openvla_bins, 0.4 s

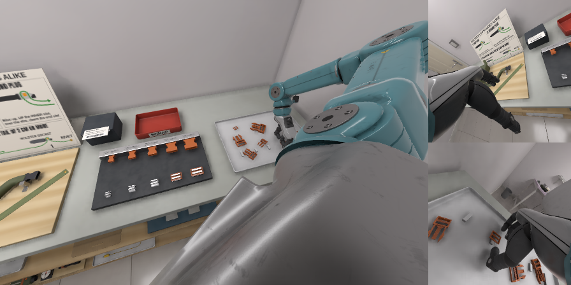R 289 9 655, 0 63 78, 25 76 -61, 28, tips 16 17 107, 16 77 108, 6 43 74. L -451 171 246, 0 62 78, 75 52 -41, 96, tips 15 12 123, 21 -106 124, 4 -106 125. Base. Head -49 52. Camera 526, 0 -62 -78

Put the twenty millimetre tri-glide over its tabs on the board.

130 127 130 128 147 151 75 128 128 128 128 128 128 128 128 128 128 128 128 128 128 128 255 128 128 128 128 128 128 128 128 128 128 128 128 128 128
